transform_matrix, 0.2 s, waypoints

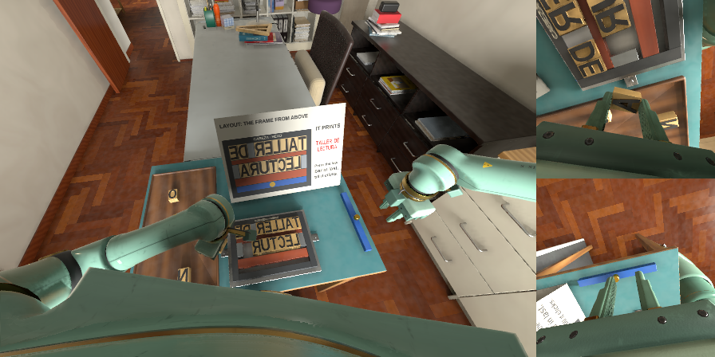R 400 -299 130, 0 0 -100, -96 -29 0, 30. L 264 171 76, 3 12 -99, -97 25 0, 41. Base. Camera 114 10 654, 56 8 -83, 13 -99 0
right matrix: 0.295 -0.955 0.001 0.400 -0.955 -0.295 0.000 -0.299 0.000 -0.001 -1.000 0.130; gripper: 0.030
left matrix: -0.245 -0.969 0.026 0.264 -0.962 0.247 0.121 0.171 -0.123 0.005 -0.992 0.076; gripper: 0.041
base: 0.000 0.000 0.000

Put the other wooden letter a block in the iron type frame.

right matrix: 0.295 -0.955 0.001 0.400 -0.955 -0.295 0.001 -0.299 -0.001 -0.001 -1.000 0.130
left matrix: 0.131 -0.991 -0.025 0.268 -0.978 -0.133 0.157 0.116 -0.159 0.004 -0.987 0.076; gripper: 0.031
